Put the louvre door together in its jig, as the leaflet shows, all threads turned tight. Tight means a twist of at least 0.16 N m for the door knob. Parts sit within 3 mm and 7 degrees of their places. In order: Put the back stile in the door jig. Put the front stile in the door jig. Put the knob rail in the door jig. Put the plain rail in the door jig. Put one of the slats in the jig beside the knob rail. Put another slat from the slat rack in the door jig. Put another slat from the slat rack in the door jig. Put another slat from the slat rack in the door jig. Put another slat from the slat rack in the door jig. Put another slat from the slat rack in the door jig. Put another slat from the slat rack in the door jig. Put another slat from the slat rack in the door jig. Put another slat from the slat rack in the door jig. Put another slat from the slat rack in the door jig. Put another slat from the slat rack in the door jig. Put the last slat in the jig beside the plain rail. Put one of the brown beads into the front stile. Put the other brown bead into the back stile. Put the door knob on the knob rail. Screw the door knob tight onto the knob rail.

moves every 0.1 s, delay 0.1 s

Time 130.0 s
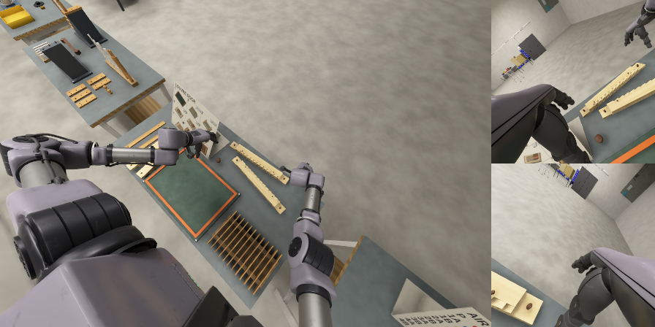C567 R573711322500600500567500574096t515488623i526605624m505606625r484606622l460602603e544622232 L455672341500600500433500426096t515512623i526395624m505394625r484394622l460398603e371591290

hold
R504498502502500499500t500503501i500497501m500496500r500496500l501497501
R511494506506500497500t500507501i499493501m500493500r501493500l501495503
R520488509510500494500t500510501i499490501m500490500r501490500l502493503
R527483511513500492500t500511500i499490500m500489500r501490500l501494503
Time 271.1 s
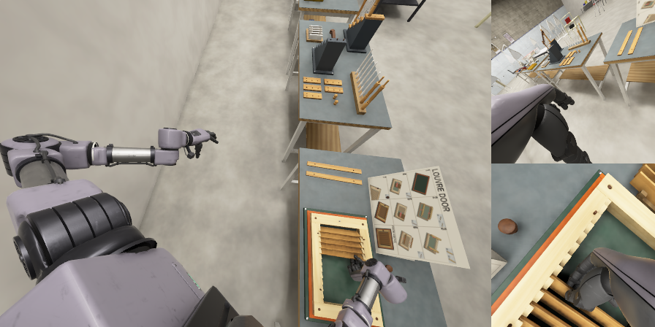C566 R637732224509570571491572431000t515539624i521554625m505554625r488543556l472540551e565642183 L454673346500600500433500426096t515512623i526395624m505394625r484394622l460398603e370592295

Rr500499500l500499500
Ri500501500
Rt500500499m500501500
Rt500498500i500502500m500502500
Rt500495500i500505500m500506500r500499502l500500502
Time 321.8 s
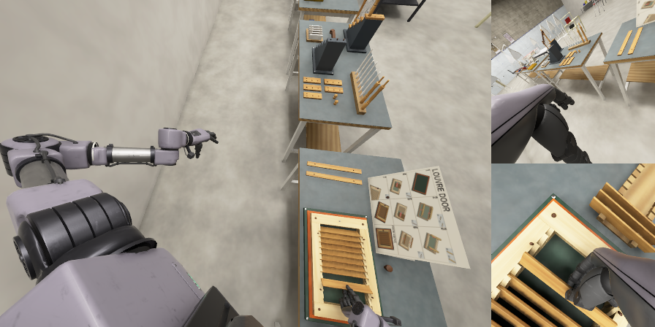C566 R618727194508570571495572430000t515540624i521555625m505554625r488542556l472539551e547642143 L454673346500600500433500426096t515512623i526395624m505394625r484394622l460398603e371592295

R501507508
R502507509
R501507509
R500506509500501500500
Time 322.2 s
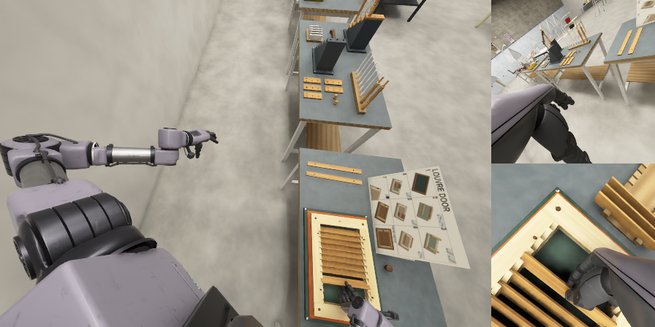C566 R618729198507570571495572430000t515540624i521555625m505554625r488543556l472540551e548644147 L454673346500600500433500426096t515512623i526395624m505394625r484394622l460398603e371592295

R501505506
R501503504500501499500t504522491i499488495m500488494
Rt501508497i500496498m500496498
Rt500499500i500501500m500501500
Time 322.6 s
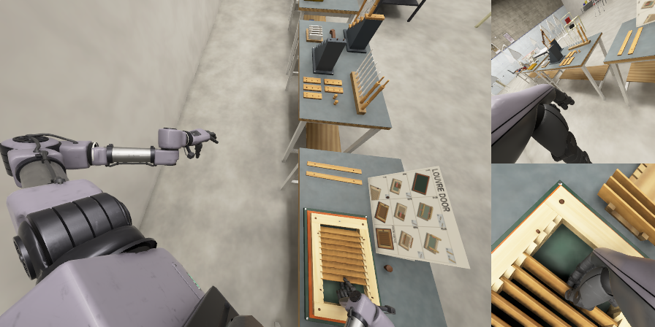C566 R619732200508570571495572430000t515540624i521555625m505554626r488543556l472540551e548645151 L454673346500600500433500426096t515512623i526395624m505394625r484394622l460398603e370592295

R500500500
Ri500501500
Rt500499500m500501500
Rt500498500i500503500m500503500
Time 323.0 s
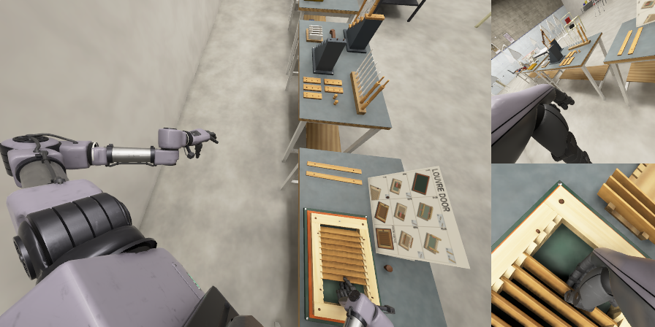C566 R619732201508570571495572430004t515538624i521557625m505556626r488543556l472540551e548645151 L454673346500600500433500426096t515512623i526395624m505394625r484394622l460398603e370592295

Rt500495500i500505500m500506500r500499503l500499502
Rm500504499r500498506l500499504
Ri500502500r500497507l500499504
R500499499r500498506l500499505
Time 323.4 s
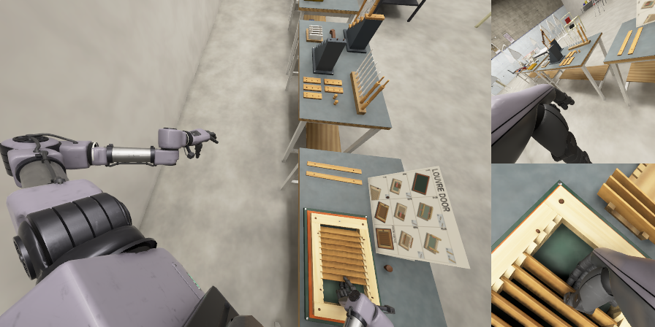C566 R619732201509570571495572430012t515534624i522561625m505560625r488542558l472540553e548645151 L454673346500600500433500426096t515512623i526395624m505394625r484394622l460398603e370592295

R499491492r500499504
R498480485r500500503l500499503
R498467480498500500500l500499502
R496459478495500501500
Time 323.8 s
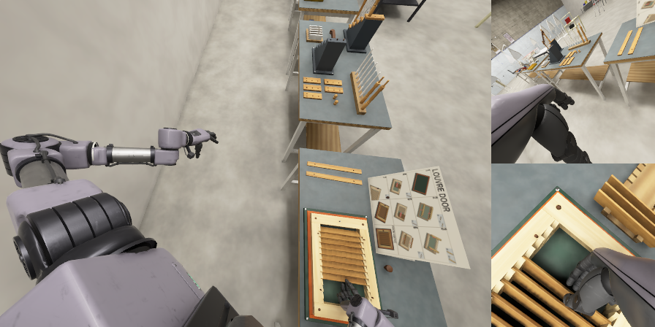C566 R618728197509570571495572430013t515533624i522561625m505561625r489540565l473538558e547644146 L454673346500600500433500426096t515512623i526395624m505394625r484394622l460398603e371592295

R493469469490500502500
R491486460485501503500
R489495456482501503500
R489497455481501503500
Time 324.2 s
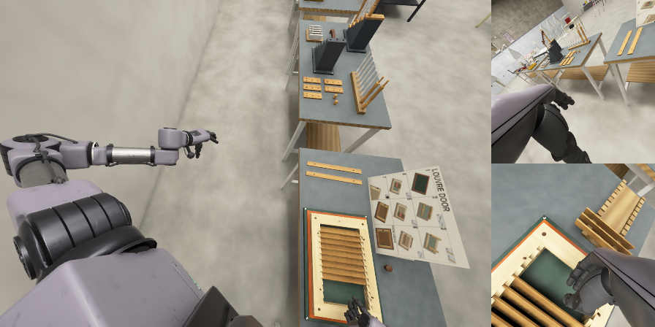C566 R615715184508580560493560421013t515533624i522561625m505561625r489540566l473538559e549635131 L454673346500600500433500426096t515512623i526395624m505394625r484394622l460398603e370592295

R490499455481501503500
R490500454481500503500
R489500454481500503500
R489499455481501503500
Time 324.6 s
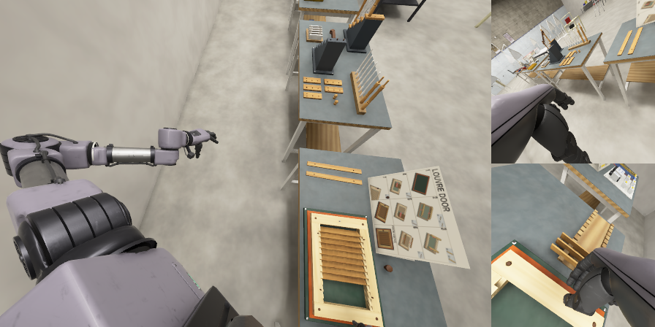C566 R611715163505593535490536407013t515533624i522561625m505561625r489540566l473538559e548632125 L454673346500600500433500426096t515512623i526395624m505394625r484394622l460398603e370592295

R489500455481501503500
R490502457481501502500
R490511460483501502500
R491520466485501502500
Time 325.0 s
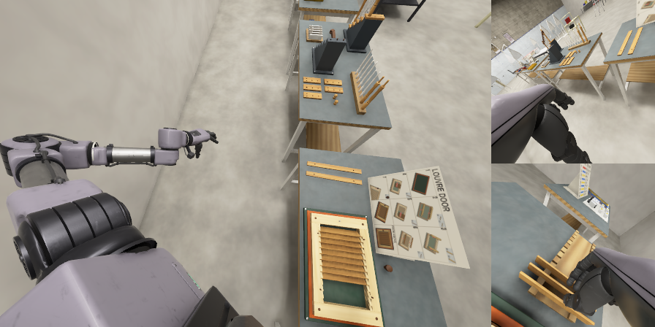C566 R606715142501600508488508401013t515533624i522561625m505561625r489540566l473538559e545631124 L454673346500600500433500426096t515512623i526395624m505394625r484394622l460398603e370592295

R495525480491501501500
R498525492496500500500
R500515498
R500505501
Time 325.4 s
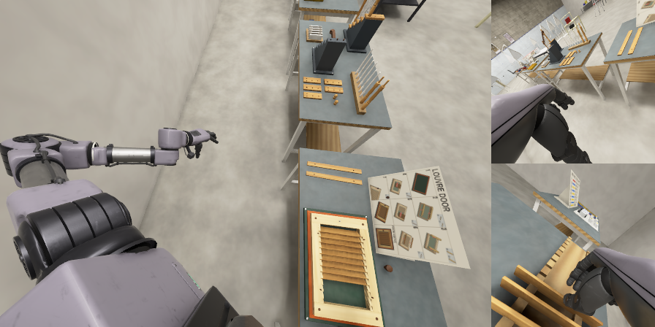C566 R604725131499600494487494401014t515533624i522561625m505561625r489540566l473538559e542638131 L454673346500600500433500426096t515512623i526395624m505394625r484394622l460398603e371592295

hold
hold
R499508500
R499515500
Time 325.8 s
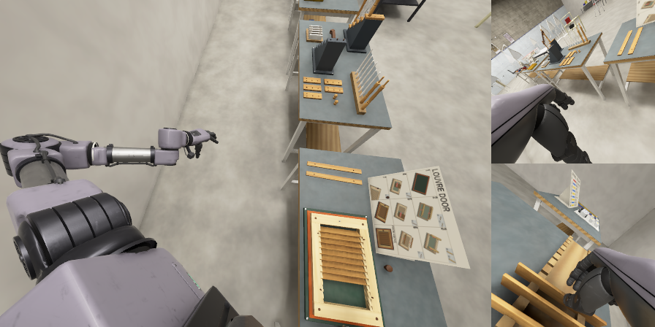C566 R603726132499600493487493401014t515533624i522561625m505561625r489540566l473538559e542639133 L454673346500600500433500426096t515512623i526395624m505394625r484394622l460398603e370592295

R499516501
R500512501
R500507500
hold
